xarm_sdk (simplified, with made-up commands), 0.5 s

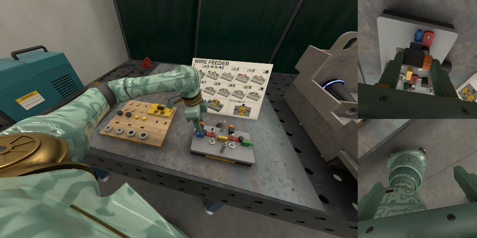R 334 -195 333, 0 0 -100, 0 -100 0, 110. L 480 172 127, 14 -28 -95, 94 35 4, 43. Base. Head 35 44. Camera 146 47 494, 59 41 -70, 57 -82 0
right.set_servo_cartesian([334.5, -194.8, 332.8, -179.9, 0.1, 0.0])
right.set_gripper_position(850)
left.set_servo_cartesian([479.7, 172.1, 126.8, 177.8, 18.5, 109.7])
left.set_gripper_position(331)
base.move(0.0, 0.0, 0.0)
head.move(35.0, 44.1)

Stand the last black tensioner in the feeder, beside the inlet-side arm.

right.set_servo_cartesian([334.6, -194.7, 332.7, -180.0, 0.0, 0.0])
left.set_servo_cartesian([550.7, 146.0, 114.2, 179.7, 51.3, 111.2])
left.set_gripper_position(263)
